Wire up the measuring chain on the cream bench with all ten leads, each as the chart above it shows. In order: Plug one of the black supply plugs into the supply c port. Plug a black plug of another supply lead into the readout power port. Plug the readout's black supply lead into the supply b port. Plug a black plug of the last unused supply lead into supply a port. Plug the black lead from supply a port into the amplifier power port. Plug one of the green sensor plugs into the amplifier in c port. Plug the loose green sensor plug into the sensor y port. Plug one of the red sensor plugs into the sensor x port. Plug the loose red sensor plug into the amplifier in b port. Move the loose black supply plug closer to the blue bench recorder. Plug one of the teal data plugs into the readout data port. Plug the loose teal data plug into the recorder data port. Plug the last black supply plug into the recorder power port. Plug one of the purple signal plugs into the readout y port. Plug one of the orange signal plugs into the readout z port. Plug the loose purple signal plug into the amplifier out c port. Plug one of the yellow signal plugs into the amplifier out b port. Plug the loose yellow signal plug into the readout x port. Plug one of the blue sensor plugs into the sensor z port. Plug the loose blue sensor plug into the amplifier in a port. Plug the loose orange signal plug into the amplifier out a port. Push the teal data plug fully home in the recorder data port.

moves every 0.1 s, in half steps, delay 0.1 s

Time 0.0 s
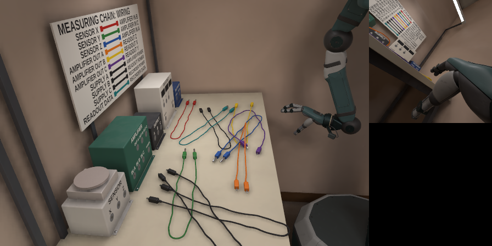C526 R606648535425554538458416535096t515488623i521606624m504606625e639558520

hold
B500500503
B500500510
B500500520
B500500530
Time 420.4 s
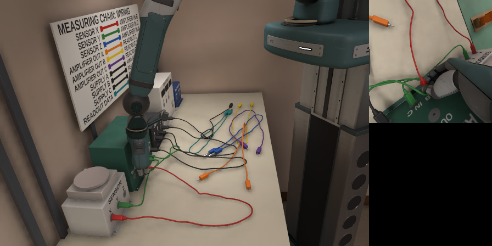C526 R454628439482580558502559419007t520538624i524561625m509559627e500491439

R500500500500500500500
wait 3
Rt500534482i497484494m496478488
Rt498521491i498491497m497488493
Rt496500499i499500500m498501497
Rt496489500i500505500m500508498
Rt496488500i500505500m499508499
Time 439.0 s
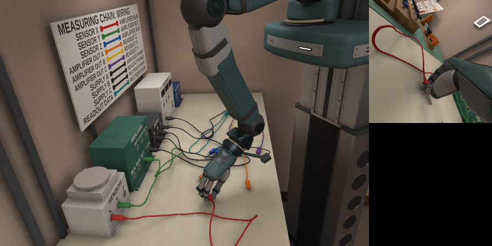C526 R505636407470595499427477436005t522538624i520560626m507556625e509511412

hold
Rt491536481i499476490
hold
R500500500t498533483i500478490m498486493
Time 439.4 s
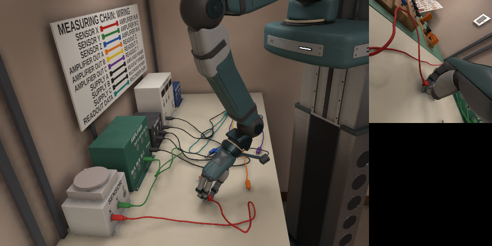C526 R505637408470595499427477436007t517536624i517559626m507558625e509511412

R500500500t498516494i503489496m500494497
R498500499499500502500t502500500i503501500m501500500
R498488499t502498500i501503500m501502500
R500470500503498499500t502497500i499505500m500503500
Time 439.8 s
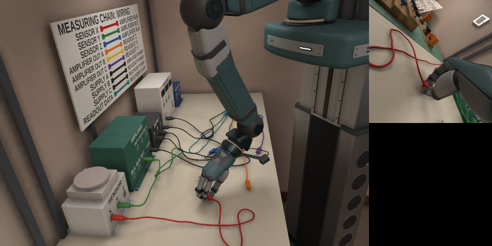C526 R505636408469595499427476436011t518534625i520560626m508560626e509510412

R498446499509496493500t500488499i500513499m500512499
R496428499514496486500t498487499i501510500m500509500
R497428497517494483500t497492500i501506500m499506500
R497438497518492481500t498498500i503501500
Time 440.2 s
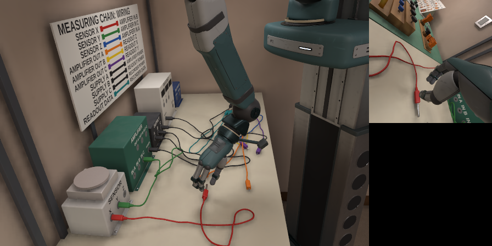C526 R504622408477597507428488432033t517522624i520571626m507570625e510490412

R498458499515494484500
R500482500t499501500i503500500
hold
hold
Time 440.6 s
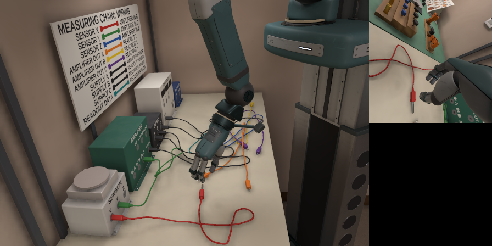C526 R505617408484598513430498429033t515523624i524570625m506571625e512480413

R487496512496512499500
R473492526493522497500
R460490536489530496500
R449488543486538492500
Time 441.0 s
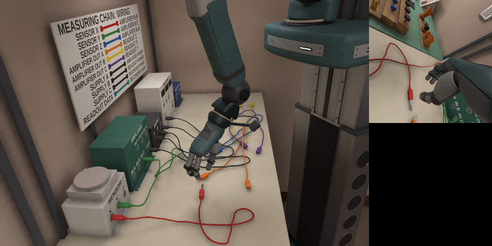C526 R500615412488599510420496440033t515523624i524570625m506571625e509478419

R444486549483542493500
R442484555483544493500
R445486554485542494500
R449488549486536497500
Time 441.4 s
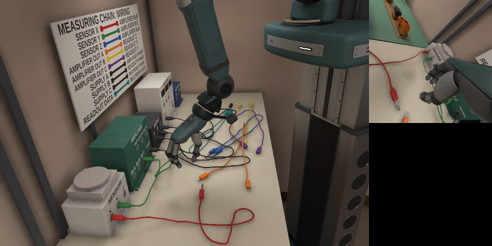C526 R488612422495600500405495470033t515523624i524570625m506571625e506474432

R458488542488530498500
R468490533490522498500
R482496519496512499500
hold
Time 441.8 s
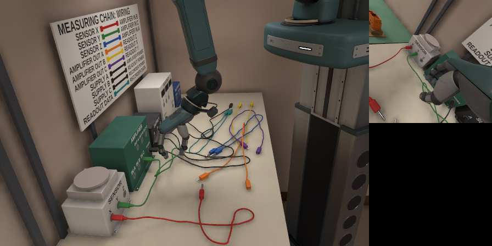C526 R481611428496600494401495487033t515523624i524570625m506571625e505472438

hold
hold
R514506491506490502500t500497500i500504500m500504500
R528512477510478502500
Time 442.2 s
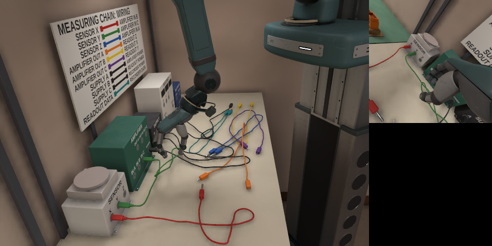C526 R482611428496600495401495484034t515522624i524571625m506572625e505472437

R539520466516468504500t500497500
R546524458519460505500
R552526454522454504500
R552530454522454504500
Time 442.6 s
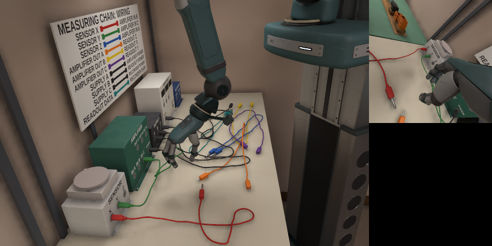C526 R491616420492599508411496455040t515520624i524574625m506575625e506477428

R546536460518460505500
R536538469511470504500
R523536479507480503500
R511530487504490501500
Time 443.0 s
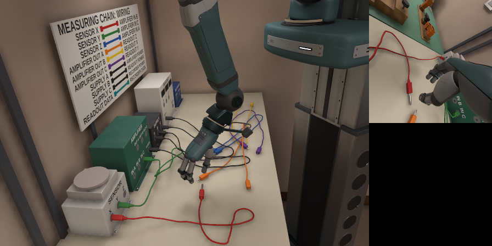C526 R499624414486598515424499435040t515520624i524574625m506575625e507486419

R507518494
hold
R501500498500500500500
hold
R500500500
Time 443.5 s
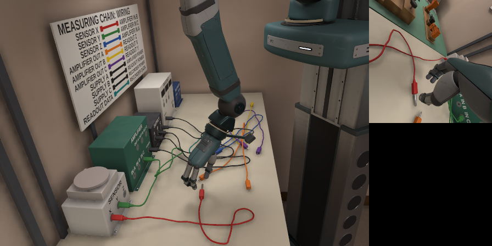C526 R500626413486598515425500434040t515520624i524574625m506575625e507488418

hold
R500504500t500499500
R500512500
R501522498
R501528498
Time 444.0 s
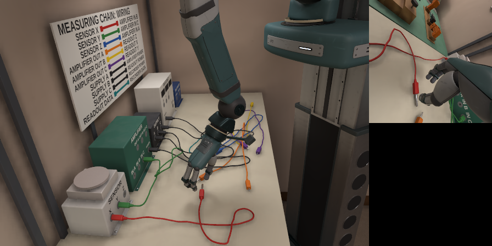C526 R500629413486598515425500434041t515519624i524574625m506575625e507491418

R503530499
R501532498
R500528500500498500500
R500524500
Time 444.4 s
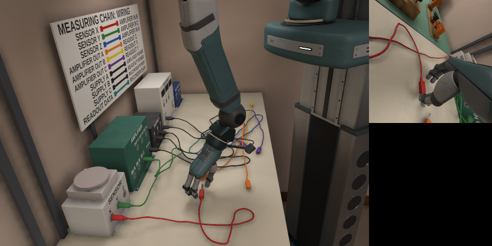C526 R500636413486598516425500434041t515519624i524574625m506575625e506498417

R500516500500500500500
hold
R502504501i500501500
Rt500501500m500499500
Rt501508499i500497500m500496499
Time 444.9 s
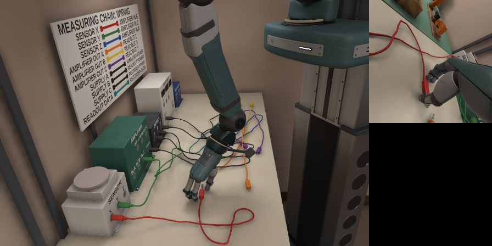C526 R500637413485598515425499434040t515519624i523574625m506574625e506500417

Rt501518497i500492499m500492498
Rt502526493i499487498m500488496
Rt501518495m500490497
Rt501508498i499492499m500494499
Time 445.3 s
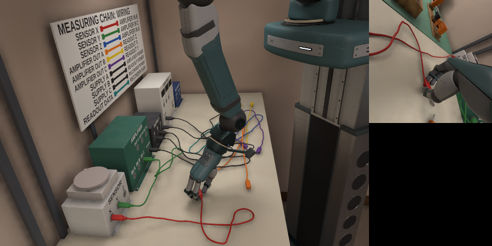C526 R500637413486598515425499434009t517540620i523565624m506564622e506500417

Rt500503500
Rt500502500i500496499m500498500
R504502501t500508497i500492498m500494499
Rt501513495i500491498m499493498
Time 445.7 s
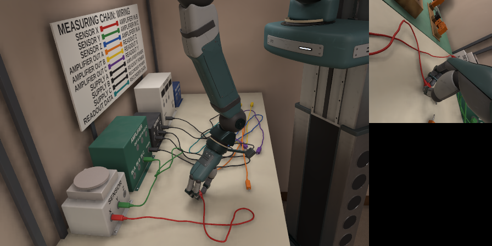C526 R500637413486598515425499434009t516538621i523563624m506562623e506500417

Rm499493498
Rt502516494i499490497m499491497
Rt503525488i498485495m500486495
R503502503t503526487i498484494m500486494
Rt503527486i497483494m499485493
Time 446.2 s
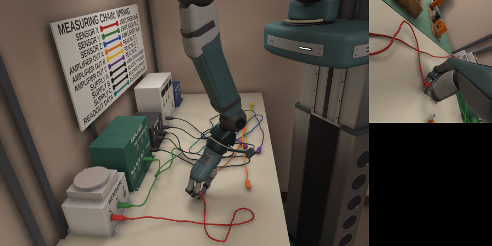C526 R500637413486598515425499433006t517539622i524561624m507560624e506500417

Rt503528486
Ri497483494m499484493
Rt503529486
hold
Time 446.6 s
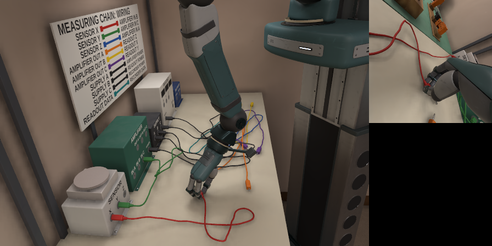C526 R500637413486598515425499433006t516539622i523560625m506560624e506500417

Rt503530485i498482493m498483492
R500500500500500500500
hold
hold
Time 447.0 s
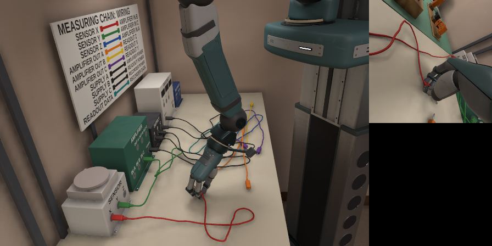C526 R500637413485598515425499434005t516539622i524560625m503559624e506500417

hold
R500500500
hold
hold
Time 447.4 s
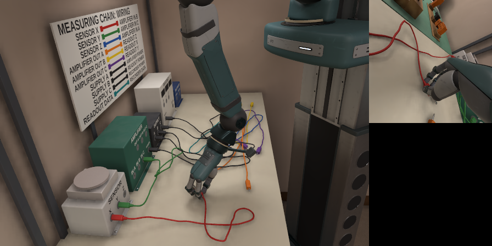C526 R500637413485598515425499434005t517539622i524560625m502559624e506500417

hold
R500500500
hold
hold
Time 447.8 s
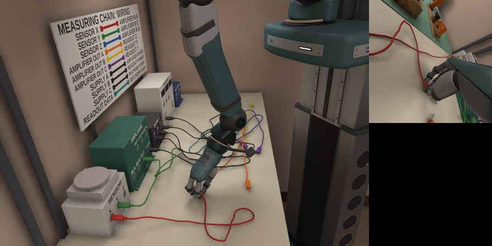C526 R500637413485598515425499434005t517539622i524560625m502559624e506500417

hold
hold
Rt502528487i496484494m503485493
Rt501513495i498493497m503493497
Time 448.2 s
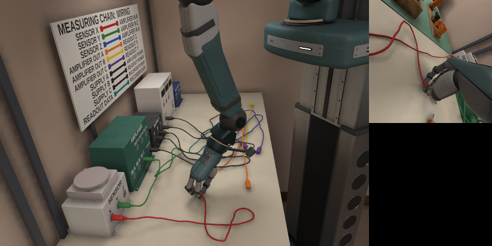C526 R500637413485598515425499434005t517539622i524560625m503559624e506499417

Rt499494501i500504500m502505500
Rt498486502i500509501m501510501
Rt498484501i500510500m501511501
Rt498489501i500507500m501507501
